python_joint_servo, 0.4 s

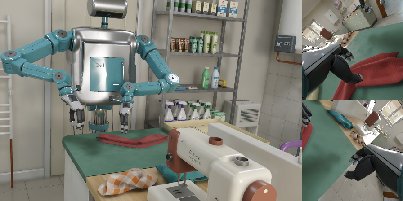R joints 51 61 -69 113 41 -53 43, 465 -252 982, 0 0 -100, 96 29 0, 36, tips 15 22 124, 21 72 126, 4 72 126. L joints 50 23 -89 109 2 -72 75, 411 -3 927, 16 -6 -99, -93 33 -17, 64, tips 15 -8 124, 21 -86 125, 4 -87 125. Torso joints 428. Base. Camera 1821 -576 1417, -87 44 -21, 44 90 7
right.servo_j([0.890, 1.059, -1.196, 1.975, 0.723, -0.933, 0.748])
right.gripper.move(0.036)
right.move_thumb(0.015, 0.022, 0.124)
right.move_index(0.021, 0.072, 0.126)
right.move_middle(0.004, 0.072, 0.126)
left.servo_j([0.875, 0.403, -1.562, 1.900, 0.043, -1.249, 1.317])
left.gripper.move(0.064)
left.move_thumb(0.015, -0.008, 0.124)
left.move_index(0.021, -0.086, 0.125)
left.move_middle(0.004, -0.087, 0.125)
torso.move(0.428)
base.move(0.000, 0.000, 0.000)

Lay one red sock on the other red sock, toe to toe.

right.servo_j([0.889, 1.059, -1.196, 1.975, 0.724, -0.934, 0.748])
right.gripper.move(0.035)
right.move_thumb(0.015, 0.021, 0.125)
right.move_middle(0.004, 0.072, 0.125)
left.servo_j([0.904, 0.284, -1.574, 1.864, 0.181, -1.274, 1.211])
left.move_thumb(0.015, -0.007, 0.124)
